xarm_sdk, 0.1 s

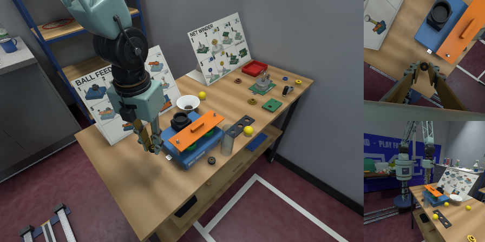R 685 111 133, 0 0 -100, 42 -91 0, 28. Base. Camera 525 -275 626, 43 57 -70, 74 -67 -8
arm.set_servo_cartesian([684.5, 111.2, 132.6, -180.0, -0.3, 25.1])
arm.set_gripper_position(136)
base.move(0.0, 0.0, 0.0)

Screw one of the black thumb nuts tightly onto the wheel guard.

arm.set_servo_cartesian([709.4, 96.9, 177.4, -179.9, 0.0, 30.0])
arm.set_gripper_position(97)
